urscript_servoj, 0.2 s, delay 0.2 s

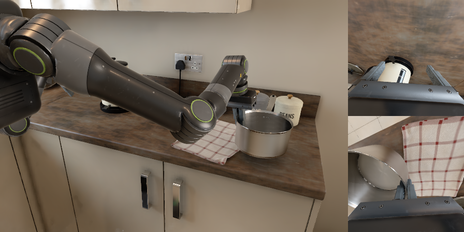R joints 26 54 76 43 -96 7, 543 -583 102, 17 -15 -97, 24 96 -11, 6. L joints 24 -11 116 -1 -111 4, 535 108 118, 43 -20 -88, 9 98 -18, 110. Torso joints 818. Camera -306 -691 500, 84 35 -41, 39 -92 0
servoj([0.4498, 0.9371, 1.3290, 0.7516, -1.6671, 0.1209]) # right
rq_move(241) # right
servoj([0.4132, -0.1984, 2.0161, -0.0222, -1.9395, 0.0771]) # left
rq_move(0) # left
set_torso([0.818])

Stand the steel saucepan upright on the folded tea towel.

servoj([0.4555, 0.7944, 1.5589, 0.6310, -1.8356, 0.2776]) # right
rq_move(253) # right
servoj([0.4124, -0.1998, 2.0166, -0.0231, -1.9386, 0.0760]) # left
